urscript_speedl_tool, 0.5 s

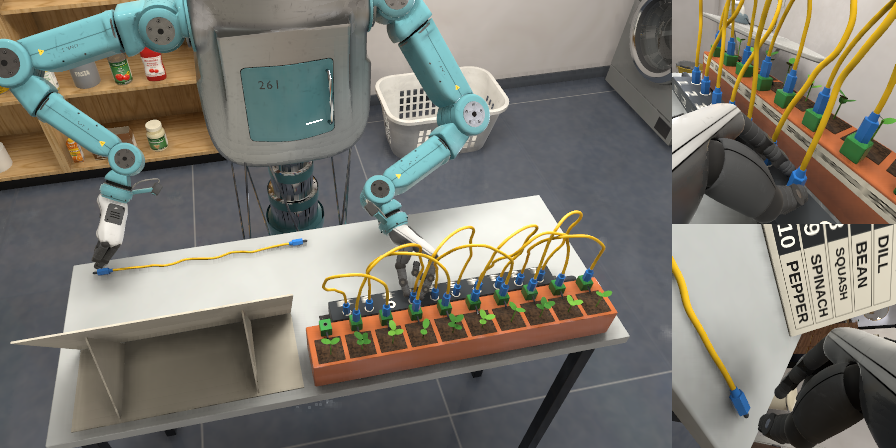R -521 934 793, -56 82 -15, 21 -3 -98, 10, tips 15 29 124, 15 65 125, 6 43 74. L 147 938 701, -16 55 -82, -98 1 19, 5, tips 16 -33 124, 16 -61 126, 7 -45 62. Base. Camera 987, -1 72 69, 100 1 0

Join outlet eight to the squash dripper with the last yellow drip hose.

speedl(in_tool([0.000, 0.000, 0.000, 0.00, 0.00, 0.00]), a=5) # right
rq_move(227) # right
set_thumb([0.000, 0.000, 0.000]) # right
set_index([0.000, 0.000, 0.000]) # right
set_middle([0.000, 0.000, 0.000]) # right
speedl(in_tool([-0.019, 0.020, -0.066, 0.03, -0.05, 0.02]), a=5) # left
rq_move(226) # left
set_thumb([-0.001, 0.008, 0.000]) # left
set_index([-0.001, -0.009, -0.001]) # left
set_middle([0.000, 0.004, 0.013]) # left
set_base([0.000, 0.000, 0.000])
